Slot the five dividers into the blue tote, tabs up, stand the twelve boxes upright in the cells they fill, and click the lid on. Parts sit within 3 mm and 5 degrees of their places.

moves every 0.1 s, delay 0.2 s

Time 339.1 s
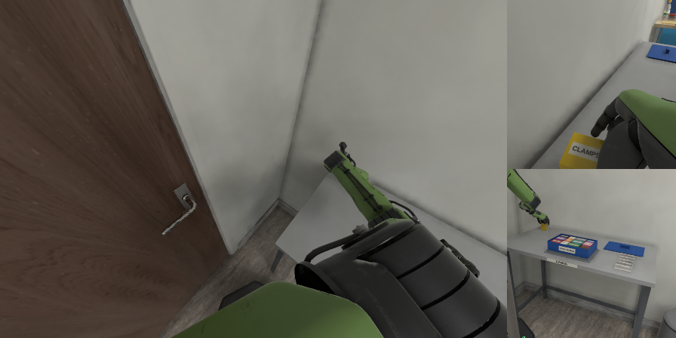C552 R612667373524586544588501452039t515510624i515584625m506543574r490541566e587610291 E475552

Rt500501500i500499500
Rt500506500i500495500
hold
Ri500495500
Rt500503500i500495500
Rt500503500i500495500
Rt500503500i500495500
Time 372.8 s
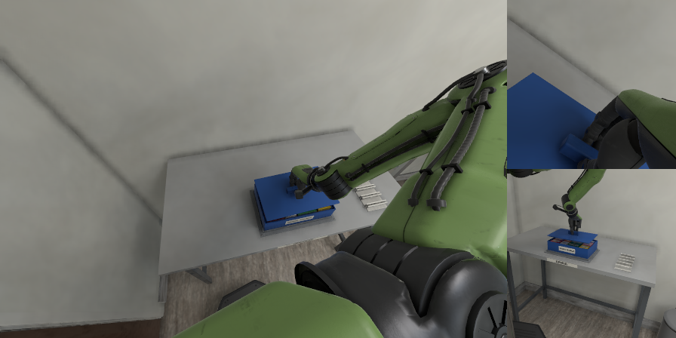C552 R540641340498600502478497597012t515532624i523558626m507559625r490543556e596538318 E475552

hold
hold
R499500499
R499500499499500500500
hold
hold
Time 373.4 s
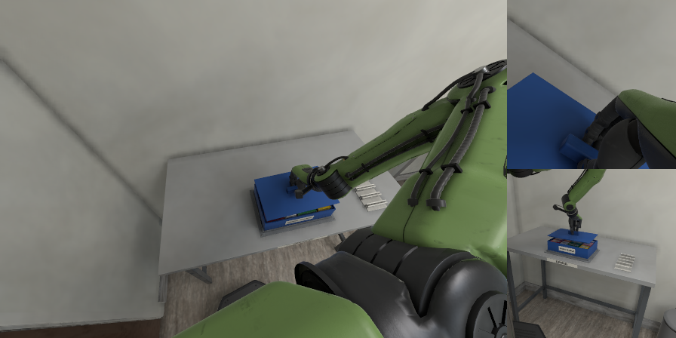C552 R540641340498600502478498597012t515532624i523558626m507559625r490543556e595537318 E475552

R500499501500502500500
R499500502500504500500
R499500501
hold
hold
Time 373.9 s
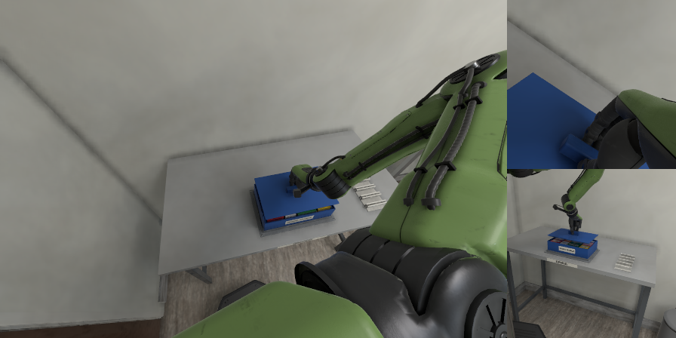C552 R539641341498600502481498598012t515532624i523558626m507559625r490543556e593536320 E475552

hold
hold
R499500500
R499505500e499504501
R500513500e499513501
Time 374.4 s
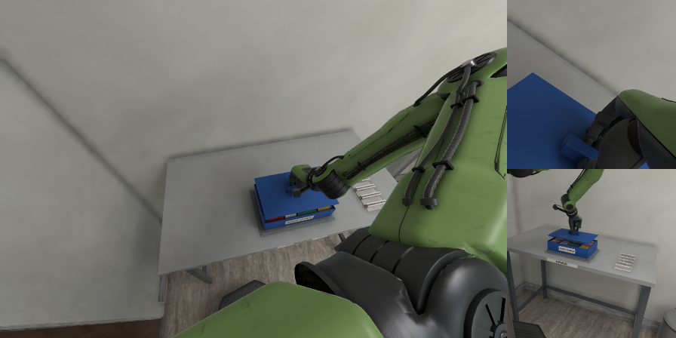C552 R540641341498600502481498598012t515532624i523558626m507559625r490543556e592536321 E475552

R500520499e499520501
R499521500e499521501
R499516500e499516501
Re499507501
hold
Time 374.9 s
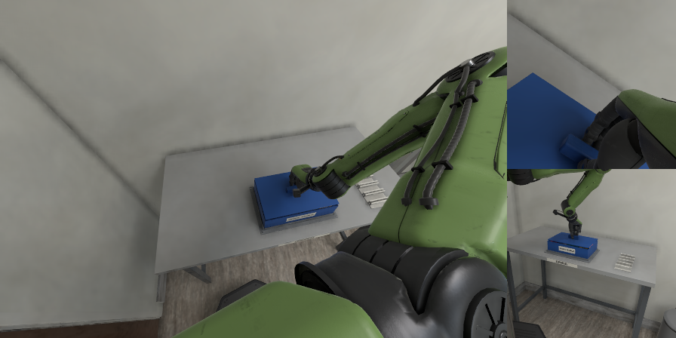C552 R539641341498600502481498598012t515531624i523558625m507559625r490543556e591536321 E475552

Rt502509498i500496499m500499500
hold
hold
R500501500
R500504501e501505499
R500508501e501508499
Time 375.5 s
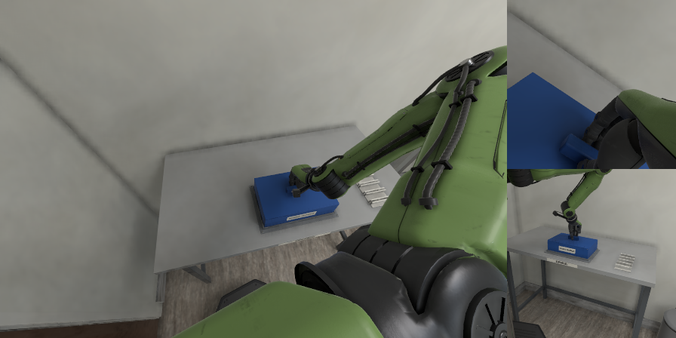C552 R539641341498600502481498598012t515531625i524558626m507559625r490543556e591536321 E475552

R500508501e500508500
R501506502499500500500t502509498m499497499
hold
hold
R499502504499500500500
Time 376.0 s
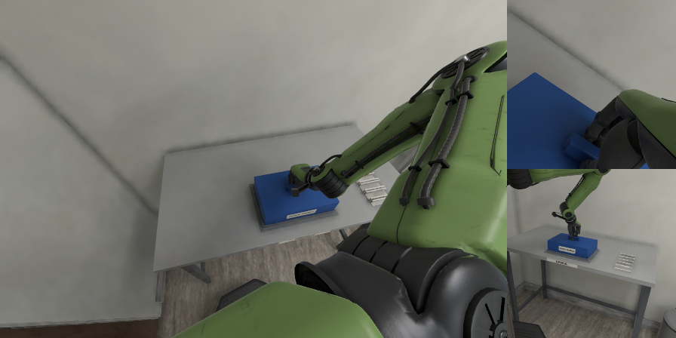C552 R538640342498600503482497598012t512533623i523559626m506560625r490543556e589534325 E475552

hold
hold
hold
hold
R503501504
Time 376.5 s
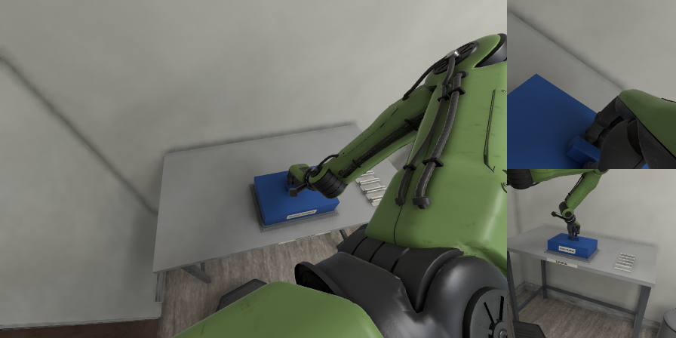C552 R537640341498600503482497598012t509532623i523558626m506559625r490543556e586533326 E475552

R503498504
R502493504e512496492
R502489504e511494492
Rt504510498m500498499e507495495
R501494501t501511497i499498499m501500499
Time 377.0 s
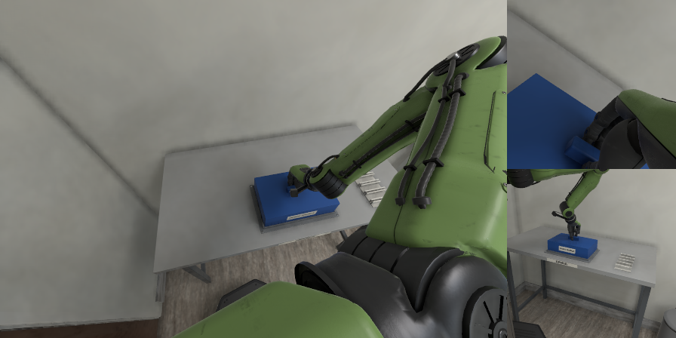C552 R538641340498600501482499598013t512530624i524557625m506558625r490543556e589534323 E475552

hold
Rt499511497
Rt499511497i500497499m500499500
R500499500t498511497
hold
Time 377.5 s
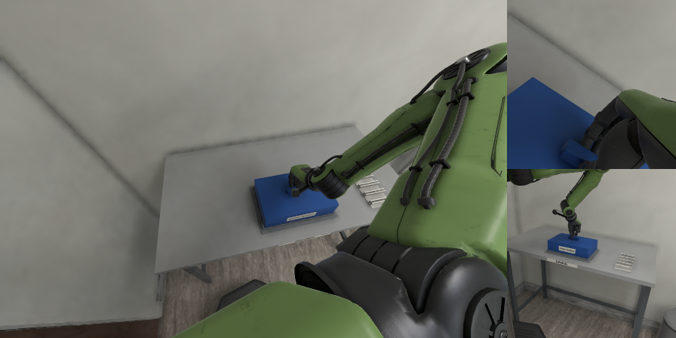C552 R539641340498600502482498598013t514530625i523557625m507559624r490543556e590535322 E475552

hold
Rt499510497
R500500501t499509497
Rt499504499i500499500m500499500
Rt500499500i500501500m500501500
Rt500498500i500502500m500502500
R500500500t500497500i500503500m500504500
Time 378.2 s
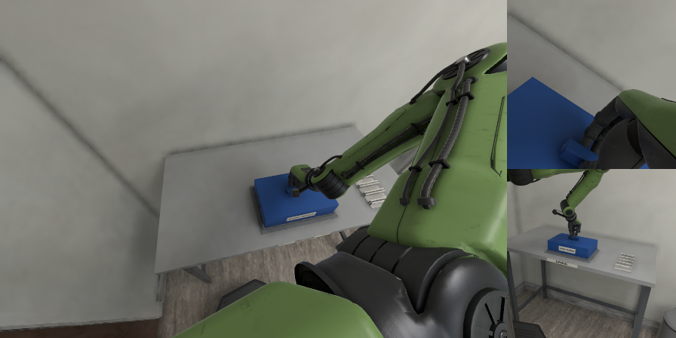C552 R539641340498600502482498598014t513530625i524558626m507559625r490543556e590535322 E475552

Rt500497500i500504500m500505500
Rt501494500i500510500m500508500r500499503
Rt501497500i500508500r500498506
Rt501498500r500497507
Rt501501500r500498506
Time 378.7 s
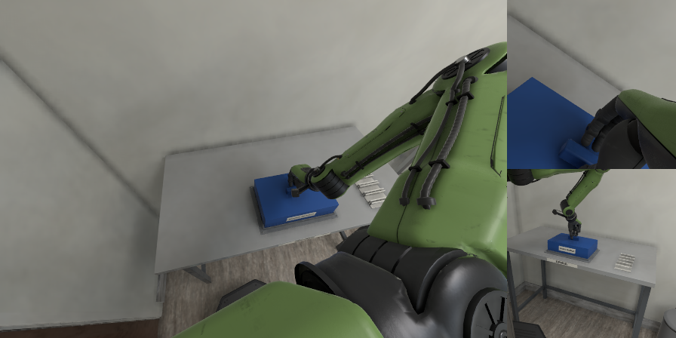C552 R539641340498600502482498598026t514525625i524566626m507566625r490542557e590535322 E475552

Rr500499504
Rr500500503
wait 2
R500499500
R500495500e501495499
R500487500e500487500
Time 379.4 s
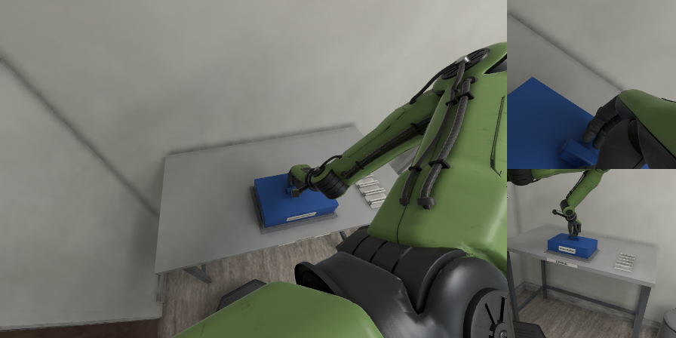C552 R539641340498600502482498598029t515525625i524569626m507569625r490540566e590535322 E475552

R500478500e502480498
R500472500e506478496
R500470500e507478494
R500472500e504477497
R500474500e502477498
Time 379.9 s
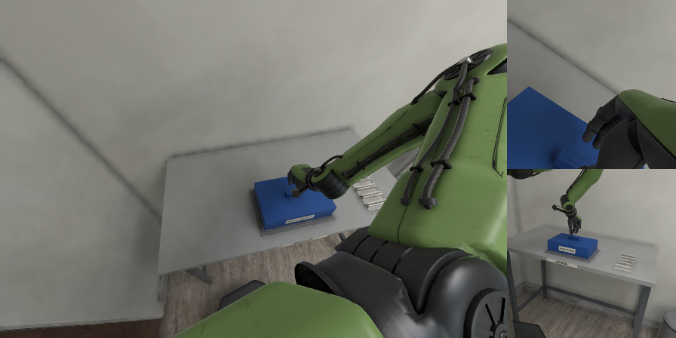C552 R539640340498600503482497598029t515525625i524569626m507569625r490540566e592534321 E475552

R500475500e501477500
R500476500e500477500
R500478500e496476503
R500484500e493478505
Re495487505
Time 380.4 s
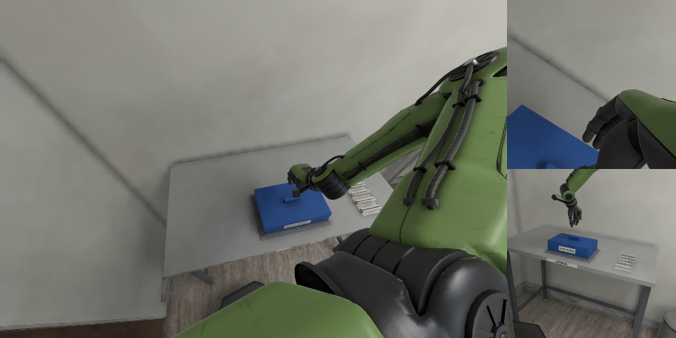C552 R539640340497600503482497598029t515525625i524569626m507569625r490540566e592534321 E475552

hold
hold
R500500500
R500499500
hold
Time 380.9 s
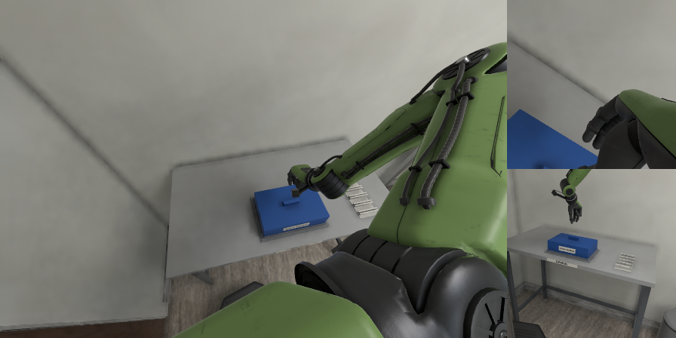C552 R539641340498600502482498598029t515525625i524569626m507569625r490540566e590535322 E475552

hold
hold
hold
hold
hold
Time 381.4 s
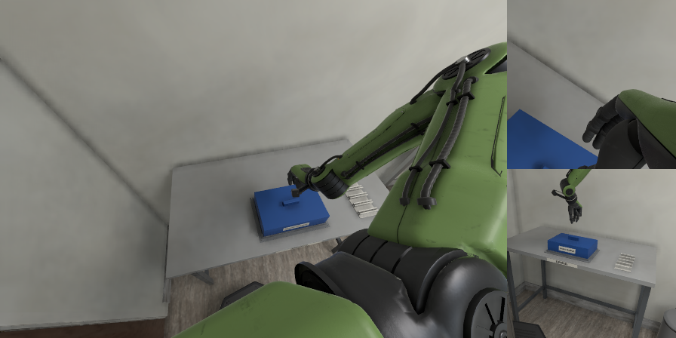C552 R539641340498600502482498598029t515525625i524569626m507569625r490540566e590535322 E475552

hold
hold
hold
hold
hold
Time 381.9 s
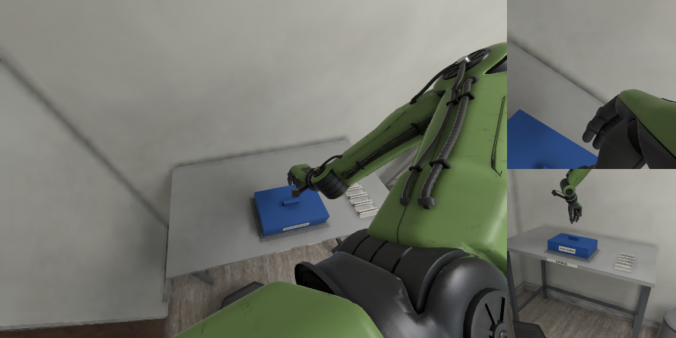C552 R539641340498600502482498598029t515525625i524569626m507569625r490540566e590535322 E475552

done
